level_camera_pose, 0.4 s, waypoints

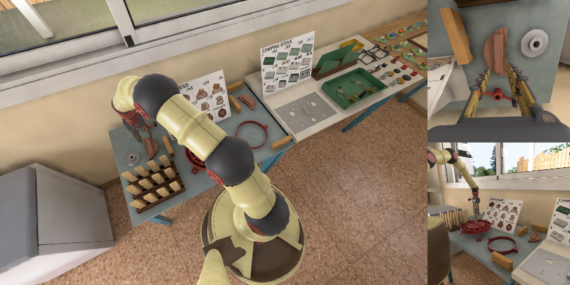R -387 854 494, 0 100 0, -92 0 -40, 46. Base. Camera 1702, 0 88 47, 100 -1 0
R403714373500600500408500460046 B500500500

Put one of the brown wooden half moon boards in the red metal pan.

R403725373500600500408500461006
